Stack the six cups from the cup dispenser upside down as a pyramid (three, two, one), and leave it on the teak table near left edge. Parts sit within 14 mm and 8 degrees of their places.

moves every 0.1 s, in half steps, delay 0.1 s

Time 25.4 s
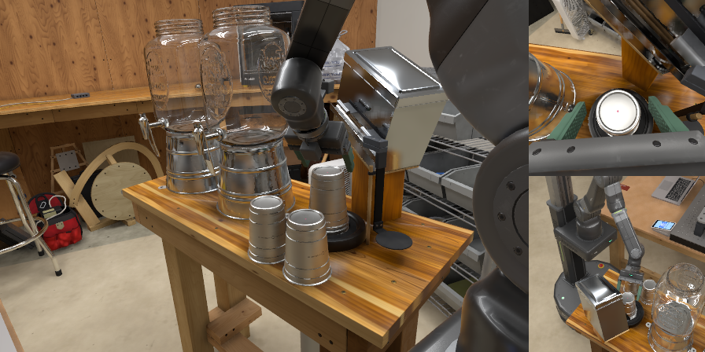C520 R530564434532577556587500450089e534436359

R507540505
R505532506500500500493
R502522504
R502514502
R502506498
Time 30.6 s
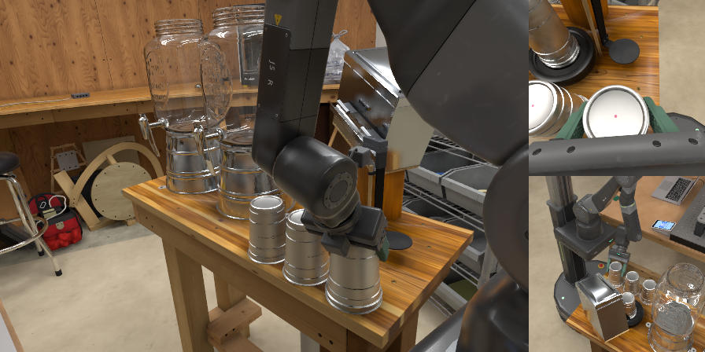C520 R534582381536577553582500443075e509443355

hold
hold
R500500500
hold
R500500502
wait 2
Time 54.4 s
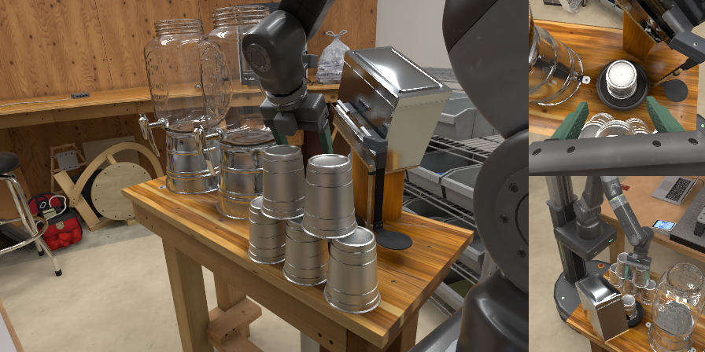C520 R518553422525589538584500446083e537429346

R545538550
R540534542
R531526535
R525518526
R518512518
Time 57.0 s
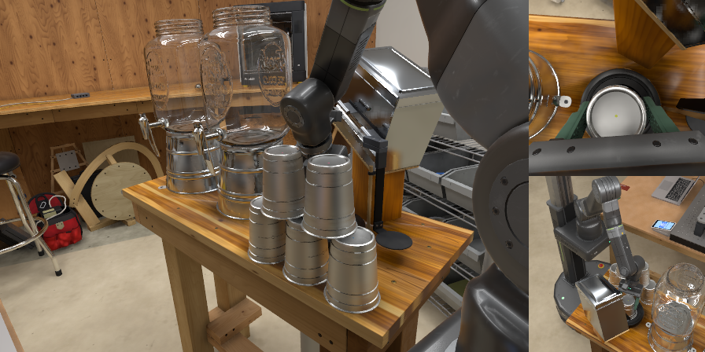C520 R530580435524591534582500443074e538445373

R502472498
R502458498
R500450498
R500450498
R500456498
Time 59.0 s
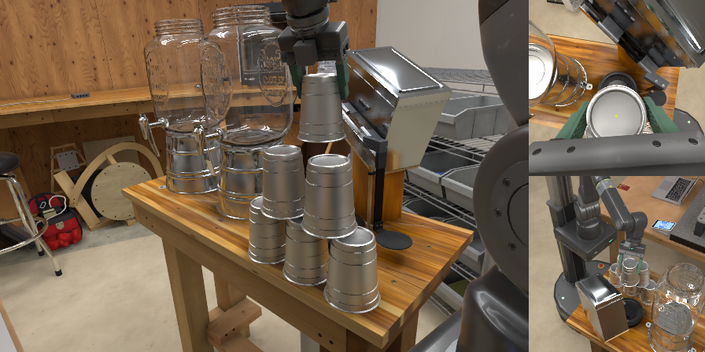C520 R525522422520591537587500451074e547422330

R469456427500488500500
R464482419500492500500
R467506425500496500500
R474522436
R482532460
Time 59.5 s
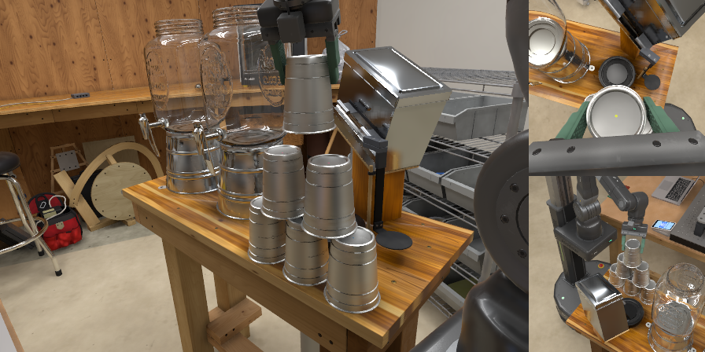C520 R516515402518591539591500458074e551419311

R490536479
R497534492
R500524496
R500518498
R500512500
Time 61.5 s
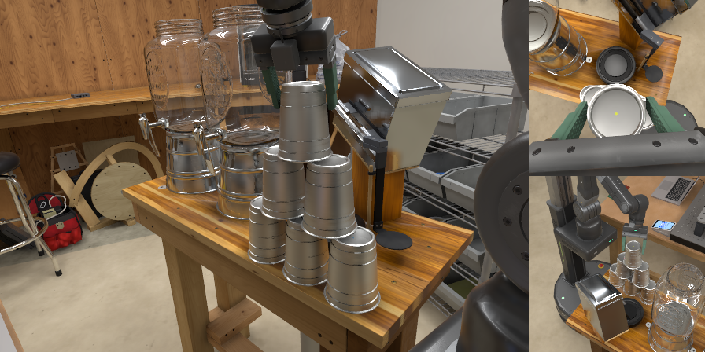C520 R514523397518591538591500458082e550419311

R479438452514500495507
R472442438521500490500
R468456433523500488500
R470472435521500490500
R474486440517500492500
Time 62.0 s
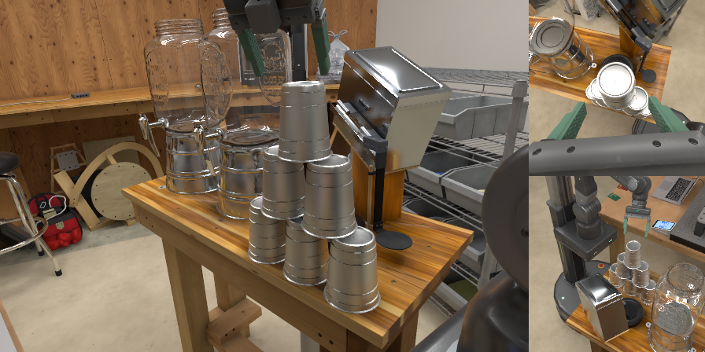C520 R508508383523583551591500458089e558419299

R477494450513500493500
R482498461510500495500
R487500473
R493500485502500498500
hold
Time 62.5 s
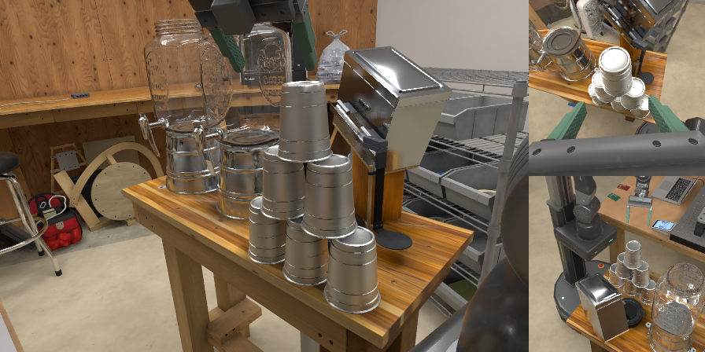C520 R502506371527575561591501458089e561419298

hold
hold
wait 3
R500502502
hold
hold
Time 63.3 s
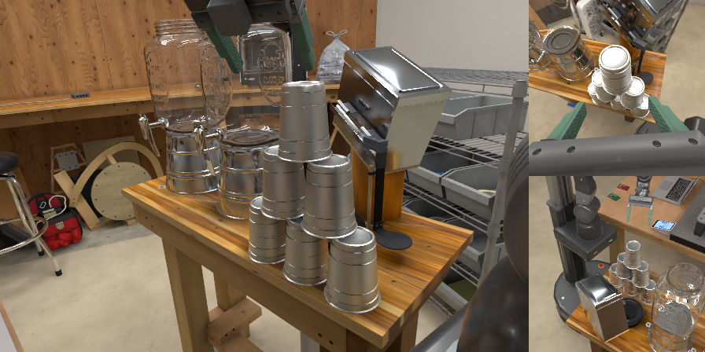C520 R502506370528574561591500458089e560419299

hold
hold
hold
hold
hold
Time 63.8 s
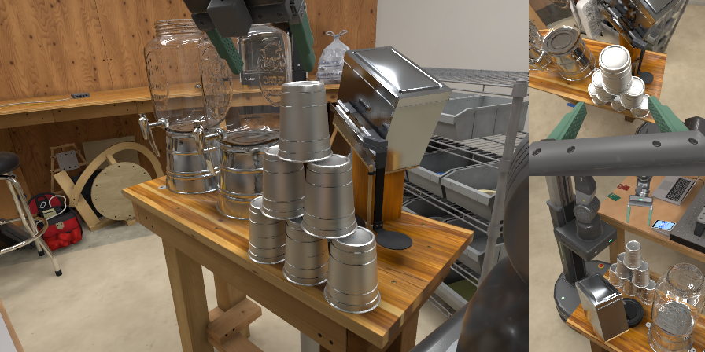C520 R502506370528574561591500458089e560419299

hold
hold
hold
hold
hold
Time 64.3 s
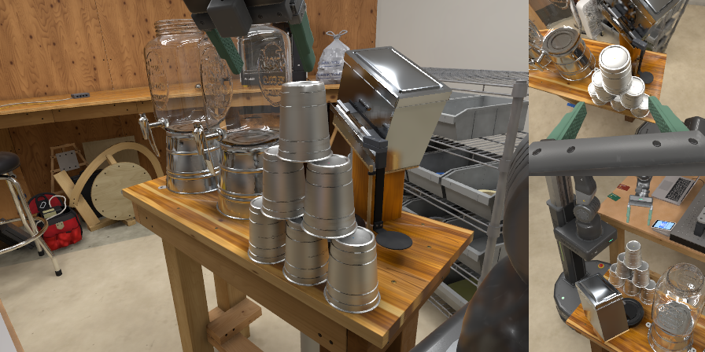C520 R502506370528574561591500458089e560419299

done
